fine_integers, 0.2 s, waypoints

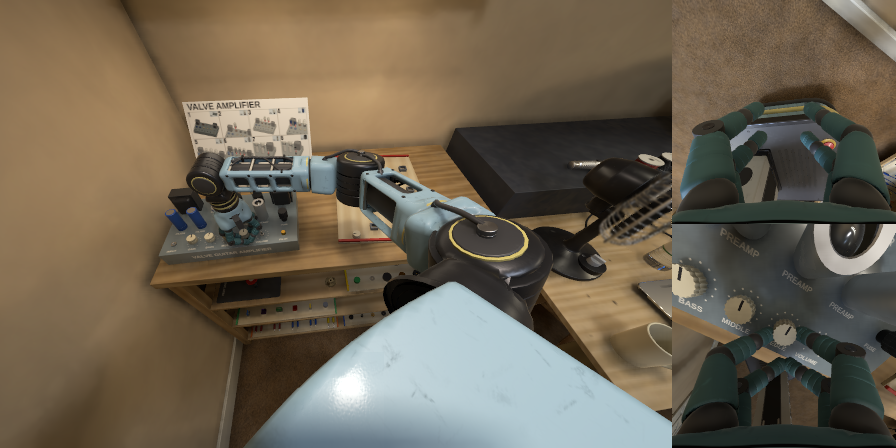R 544 -159 893, 1 -4 -100, -15 -99 4, 18, tips 18 -16 130, 19 18 130, -19 6 126, -19 -4 126. L 50 316 418, -10 0 -100, 98 -17 -10, 40, tips 19 28 131, 19 -28 131, -19 -28 131, -19 27 131. Base. Head -47 50. Camera 102 -55 1399, 44 -47 -77, -73 -68 0
54409,-15932,89301,30950,-2352,135,1765,1838,-1606,12969,1857,1779,13025,-1857,562,12613,-1857,-433,12613,4998,31616,41777,-23553,-19783,1174,4016,1857,2805,13129,1857,-2831,13130,-1857,-2757,13138,-1857,2746,13142,0,0,0,-8216,8743

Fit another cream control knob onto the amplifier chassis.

54358,-15953,88275,30947,-2337,-43,286,1838,898,11666,1857,-2019,10726,-1857,-1749,11073,-1857,1806,11069,5062,31624,41771,-23535,-19772,1190,4007,1857,2819,13131,1857,-2786,13161,-1857,-2809,13163,-1857,2803,13165,6,9,-2,-8216,8743
